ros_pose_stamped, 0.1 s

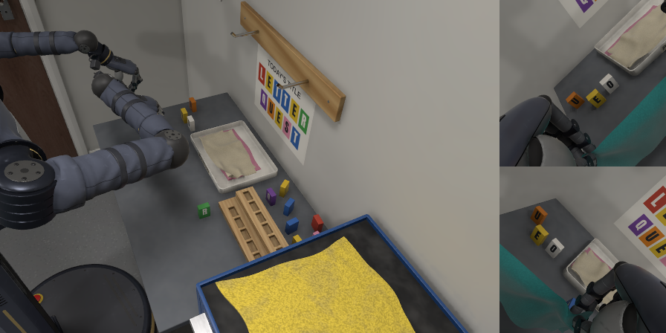R 475 135 169, 1 0 -100, 100 -2 1, 3, tips 14 43 122, 22 55 126, 4 68 124, -12 58 122, -28 73 109. L 519 335 167, 1 0 -100, -92 38 -1, 0, tips 16 -36 123, 20 -49 125, 4 -47 124, -12 -47 122, -27 -88 109. Base. Camera 74 -828 1011, 46 52 -72, 77 -63 4
right_pose: {position: {x: 0.4750, y: 0.1347, z: 0.1685}, orientation: {x: 0.716, y: 0.699, z: 0.003, w: 0.004}}
right_gripper: {position: 0.0033}
right_thumb: {thumb_x: 0.0142, thumb_y: 0.0434, thumb_z: 0.1220}
right_index: {index_x: 0.0216, index_y: 0.0550, index_z: 0.1263}
right_middle: {middle_x: 0.0045, middle_y: 0.0685, middle_z: 0.1238}
right_ring: {ring_x: -0.0123, ring_y: 0.0579, ring_z: 0.1218}
right_little: {little_x: -0.0280, little_y: 0.0734, little_z: 0.1092}
left_pose: {position: {x: 0.5195, y: 0.3347, z: 0.1672}, orientation: {x: -0.556, y: 0.831, z: -0.004, w: 0.003}}
left_gripper: {position: 0.0000}
left_thumb: {thumb_x: 0.0161, thumb_y: -0.0365, thumb_z: 0.1235}
left_index: {index_x: 0.0204, index_y: -0.0495, index_z: 0.1253}
left_middle: {middle_x: 0.0036, middle_y: -0.0475, middle_z: 0.1243}
left_ring: {ring_x: -0.0121, ring_y: -0.0466, ring_z: 0.1216}
left_little: {little_x: -0.0272, little_y: -0.0884, little_z: 0.1094}
base: {forward: 0.0000, left: 0.0000, turn_left: 0.000}

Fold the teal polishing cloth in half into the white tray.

right_pose: {position: {x: 0.4835, y: 0.1130, z: 0.1926}, orientation: {x: 0.715, y: 0.699, z: 0.006, w: 0.011}}
right_gripper: {position: 0.0000}
right_thumb: {thumb_x: 0.0173, thumb_y: 0.0570, thumb_z: 0.1161}
right_index: {index_x: 0.0200, index_y: 0.0404, index_z: 0.1206}
right_middle: {middle_x: 0.0044, middle_y: 0.0689, middle_z: 0.1238}
right_ring: {ring_x: -0.0124, ring_y: 0.0583, ring_z: 0.1218}
right_little: {little_x: -0.0270, little_y: 0.0727, little_z: 0.1092}
left_pose: {position: {x: 0.5268, y: 0.3128, z: 0.1896}, orientation: {x: -0.556, y: 0.831, z: -0.009, w: 0.007}}
left_thumb: {thumb_x: 0.0176, thumb_y: -0.0549, thumb_z: 0.1160}
left_index: {index_x: 0.0192, index_y: -0.0355, index_z: 0.1190}
left_middle: {middle_x: 0.0047, middle_y: -0.0438, middle_z: 0.1224}
left_ring: {ring_x: -0.0122, ring_y: -0.0476, ring_z: 0.1217}
left_little: {little_x: -0.0270, little_y: -0.0896, little_z: 0.1091}
